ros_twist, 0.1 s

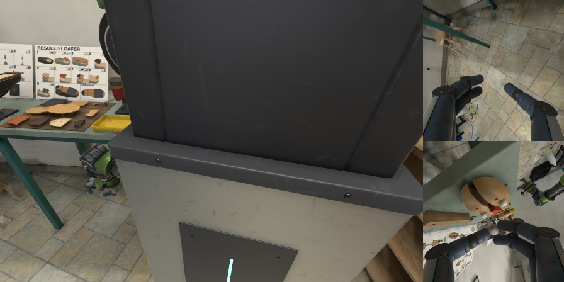R 478 74 876, -7 89 -45, -95 8 30, 5, tips 0 -13 129, 12 13 131, -12 6 129. L 153 584 611, 3 62 -79, 23 -77 -60, 36, tips 0 27 145, 12 -25 146, -12 -26 146. Base. Camera -297 1 1265, 81 19 -56, 24 -97 2

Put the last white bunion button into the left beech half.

right_twist: {linear: {x: -0.001, y: 0.029, z: -0.053}, angular: {x: 0.00, y: 0.00, z: 0.00}}
right_gripper: {position: 0.000}
right_thumb: {thumb_x: 0.000, thumb_y: 0.000, thumb_z: 0.000}
right_index: {index_x: 0.000, index_y: 0.000, index_z: 0.000}
right_middle: {middle_x: 0.000, middle_y: 0.000, middle_z: 0.000}
left_twist: {linear: {x: 0.000, y: 0.000, z: 0.000}, angular: {x: 0.00, y: 0.00, z: 0.00}}
left_gripper: {position: 0.036}
left_thumb: {thumb_x: 0.000, thumb_y: 0.000, thumb_z: 0.000}
left_index: {index_x: 0.000, index_y: 0.000, index_z: 0.000}
left_middle: {middle_x: 0.000, middle_y: 0.000, middle_z: 0.000}
cmd_vel: {linear: {x: 0.000, y: 0.000}, angular: {z: 0.00}}
